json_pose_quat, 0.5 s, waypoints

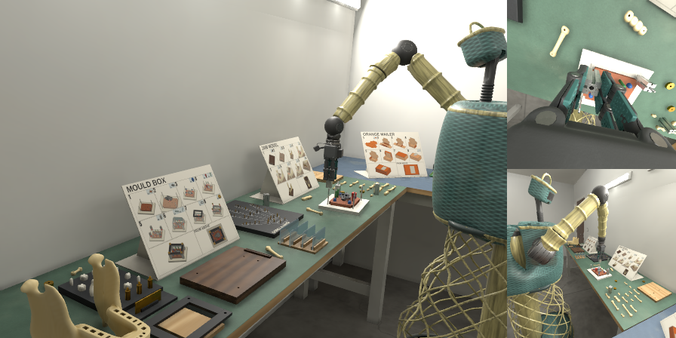R 624 123 1017, 0 0 -100, 20 -98 0, 24. Base. Camera -272 1917 1487, 58 -78 -22, -79 -61 4
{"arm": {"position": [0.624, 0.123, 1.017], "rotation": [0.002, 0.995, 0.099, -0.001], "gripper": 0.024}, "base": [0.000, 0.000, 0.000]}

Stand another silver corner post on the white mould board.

{"arm": {"position": [0.624, 0.124, 1.009], "gripper": 0.000}}
